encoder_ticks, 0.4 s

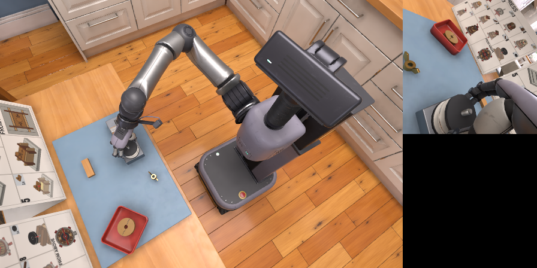R joints 146 60 47 108 -74 -54 14, 503 -182 888, 2 -3 -100, 89 45 1, 50, tips 12 6 105, 20 69 105, 6 68 106, -8 36 47. Torso joints 556. Base. Camera 442 142 1640, -23 -31 -92, -87 49 6
3715,2734,2580,3282,1204,1428,2206,50,12,6,105,20,69,105,6,68,106,-8,36,47,556,0,0,2048

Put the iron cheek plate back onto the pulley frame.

3714,2735,2578,3282,1205,1429,2203,59,12,1,105,20,74,105,6,73,106,-8,36,47,556,0,0,2048
